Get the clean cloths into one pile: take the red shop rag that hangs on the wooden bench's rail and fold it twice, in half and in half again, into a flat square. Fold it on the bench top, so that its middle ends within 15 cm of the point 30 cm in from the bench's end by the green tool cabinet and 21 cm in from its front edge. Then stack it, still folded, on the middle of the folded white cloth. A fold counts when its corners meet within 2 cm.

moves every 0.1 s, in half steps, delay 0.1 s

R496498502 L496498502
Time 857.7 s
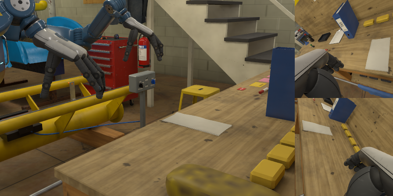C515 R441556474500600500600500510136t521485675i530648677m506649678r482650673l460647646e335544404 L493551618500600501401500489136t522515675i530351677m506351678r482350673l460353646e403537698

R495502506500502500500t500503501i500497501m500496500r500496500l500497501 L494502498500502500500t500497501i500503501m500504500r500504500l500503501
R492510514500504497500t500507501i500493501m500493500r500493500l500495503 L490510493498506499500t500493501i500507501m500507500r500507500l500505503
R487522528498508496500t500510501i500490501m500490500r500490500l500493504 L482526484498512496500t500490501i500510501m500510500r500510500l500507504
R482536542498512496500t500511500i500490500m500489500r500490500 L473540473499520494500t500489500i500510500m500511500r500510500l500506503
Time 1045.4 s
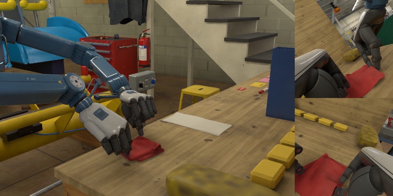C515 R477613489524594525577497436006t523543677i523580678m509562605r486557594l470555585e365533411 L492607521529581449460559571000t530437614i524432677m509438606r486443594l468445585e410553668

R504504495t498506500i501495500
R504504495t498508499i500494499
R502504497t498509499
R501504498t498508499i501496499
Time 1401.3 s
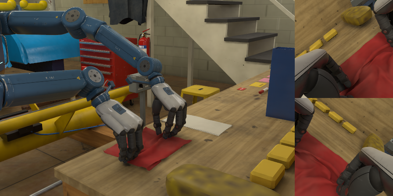C515 R483613484506600506586498449000t522553676i530571678m506571677r483570673l461573655e373540417 L517612528498600496431502572020t521472676i530431678m506430677r482430672l460427655e417511614

Ri498484494 Lt502468494i499512495m500503498
Lt502470493i499511496m500506498
L496508502t502480495i499508497
Rm501495498 Lt502481494m501504499
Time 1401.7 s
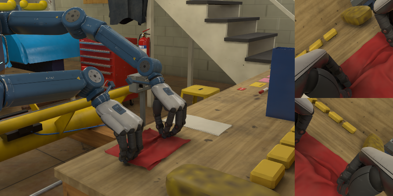C515 R483613484506600505586497449000t521555676i530572679m505570677r483570673l461573655e373540417 L516613529497600495431501573000t522452674i530434676m506434675r482430672l460427655e417511614

Lt502481494
Lt502481494
hold
hold
Lt502481494
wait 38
R497504500t503528489i498481492m500494497 L494506501t503475492i498513494m500505498
R497502500t504530488i498480492 L494504501t503474491i498514494
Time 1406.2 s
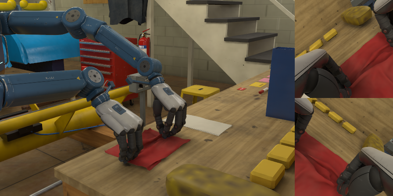C515 R483613484506600505586497449000t521555676i530572679m506570677r483570673l461573655e373540417 L517612529497600495431502572000t522451675i530433677m506434676r482430672l460427655e417511615

Lt503474491e502530501
R499500502m501493497 L496502502t503474490
hold
Rt503529488
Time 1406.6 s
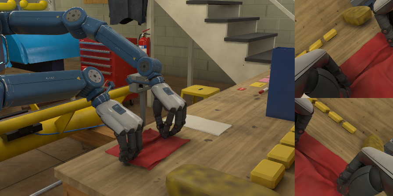C515 R483613484506600505586497449000t522556676i531572678m505570677r483570673l461573655e373540417 L516612528498600495431502573000t521450675i530433677m506434676r482430672l460427655e417510616

R496500502
hold
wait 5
Le499532494
R498496503t503528488i497481492 L496498502t503475491
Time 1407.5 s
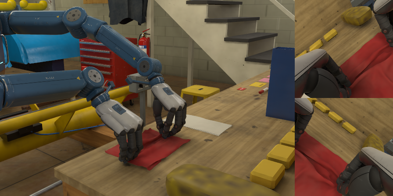C515 R483613484506600505586497449000t522556676i531571678m506570677r483570673l461573655e373540417 L516612528498600495431502573000t521450675i530433677m506434676r482430672l460427655e417510616

R498490503t503527489i497482492e503504502 L496492502i498514494e500526500
R497478500i496482493e504494501 L497482500t503476492i498513494m500504498e502520504
R496468499t503526490i496483493e504492501 L498470503t503477492e501510506
R496452499497500498500m501494497e503490500 L496456502497500498500e502498511
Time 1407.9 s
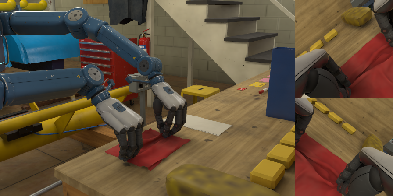C515 R483610484506600505586497449000t521557675i530572679m506570677r483570673l461573655e373539417 L517610528498600495431502573000t521449675i529432677m506434676r482430672l460427655e417511618

R496444499496500495500e503488500 L494444501495500496500e504492518
R498434499496502492500t503525490 L497434500494500495500i499515494e504490525
R498428496494502491500m500493497 L500428497490500493500t503479493e503484527
R499424494493500490500i496483493 L501424496489498492500e500468517
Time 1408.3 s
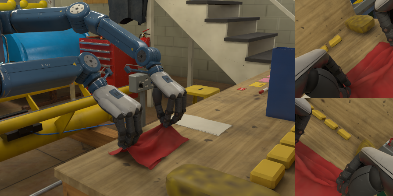C515 R483598483511599502585492449000t522557676i532572679m506571677r483570673l461573655e372535415 L517598528501600491431507572000t521449675i529431677m505434677r482430672l460427655e418504624

R498428489493500490500 L497428490490498493500e496466505
R499438477493502490500 L498436479490500493500e494476491
R499452464494500491500 L497450466490500493500
R499466453494500491500 L498464452493500493500
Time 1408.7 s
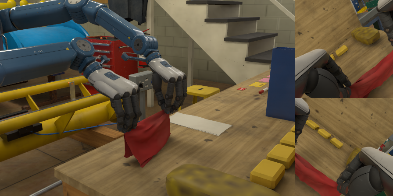C515 R484583479519598497584482449000t521557676i530572679m505570677r483570673l461573655e370531413 L518584524508598484432517571000t521449675i530432677m505434677r482430672l460427655e417493627

R502472442494502491500 L499474443493500493500
R500478438496502492500 L498476437492500494500
R500478438496500492500 L500478441492498494500
R499478443494500491500 L498478444491498491500
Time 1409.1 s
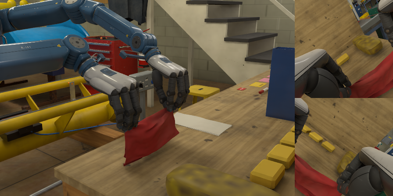C515 R485578466525597493582475449000t521557676i530572679m505570677r483570673l461573655e362527409 L519578510512597479432524570000t521449675i530432677m505434677r482430672l460427655e416493620

R499478450494500491500 L495480449491500491500
R498484462497500493500 L497484463495500494500
R499488477498500496500 L498490476
R499494492 L497494490497498498500
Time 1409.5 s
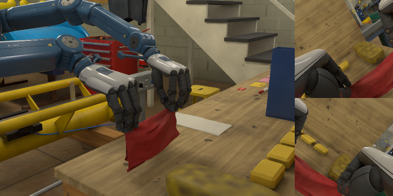C515 R485574455530595491581470450000t521557676i530572679m505570677r483570673l461573655e354524405 L520575500516596475433529569000t521449675i530432677m505434677r482430672l460427655e414495612

R498496499500502497500 L496496499
hold
hold
hold
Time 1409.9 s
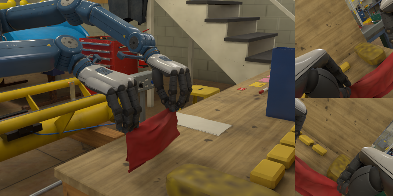C515 R486574454531595490580469450000t521557676i530572679m505570677r483570673l461573655e353523405 L520575499517595474433530568000t521449675i530432677m505434677r482430672l460427655e414495610

hold
hold
R498498503 L496496502
hold
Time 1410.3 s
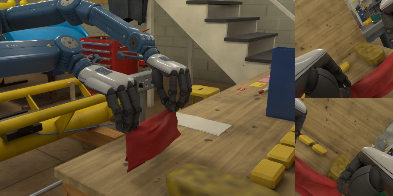C515 R486574454531595490580469450000t521557676i530572679m505570677r483570673l461573655e353523405 L520575499517595474433530568000t521449675i530432677m505434677r482430672l460427655e414495610

hold
hold
hold
hold
